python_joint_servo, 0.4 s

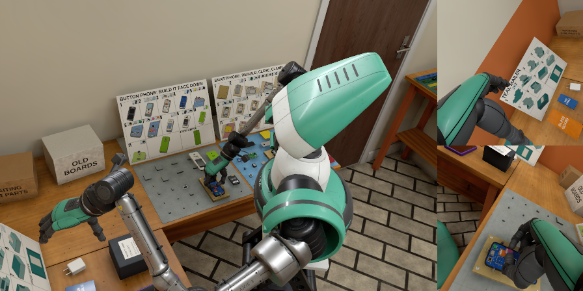R joints 72 97 -131 112 165 -10 -99, 224 -353 854, -9 17 -98, 87 50 0, 1, tips 17 34 106, 18 57 108, 6 44 67, -10 41 60, -22 41 54. L joints 63 42 -24 99 49 -105 25, 530 276 1293, 0 0 -100, -100 0 0, 96, tips 15 12 123, 21 -106 124, 4 -106 125, -13 -107 122, -28 -104 102. Torso joints 407. Base. Camera 237 854 2098, 0 -76 -64, -99 -9 11
right.servo_j([1.254, 1.701, -2.292, 1.951, 2.877, -0.169, -1.719])
right.gripper.move(0.001)
right.move_thumb(0.017, 0.034, 0.106)
right.move_index(0.018, 0.057, 0.108)
right.move_middle(0.006, 0.044, 0.067)
right.move_ring(-0.010, 0.041, 0.060)
right.move_little(-0.022, 0.041, 0.054)
left.servo_j([1.105, 0.728, -0.416, 1.735, 0.850, -1.838, 0.435])
left.gripper.move(0.096)
left.move_thumb(0.015, 0.012, 0.123)
left.move_index(0.021, -0.106, 0.124)
left.move_middle(0.004, -0.106, 0.125)
left.move_ring(-0.013, -0.107, 0.122)
left.move_little(-0.028, -0.104, 0.102)
torso.move(0.407)
base.move(0.000, 0.000, 0.000)

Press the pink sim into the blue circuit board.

right.servo_j([1.361, 1.732, -2.416, 1.950, 2.881, -0.180, -1.762])
right.gripper.move(0.000)
right.move_thumb(0.018, 0.037, 0.105)
right.move_index(0.019, 0.055, 0.106)
right.move_little(-0.021, 0.040, 0.054)
